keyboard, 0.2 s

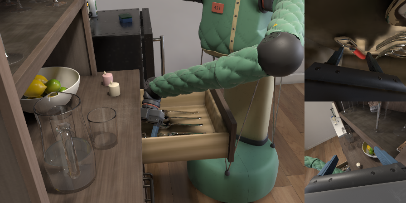R -170 155 1150, -25 44 -86, -96 3 29, 110. L -76 688 938, -27 69 -67, 90 -6 -43, 69. Camera 707, -3 49 87, 100 5 0

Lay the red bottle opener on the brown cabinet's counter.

L> x40
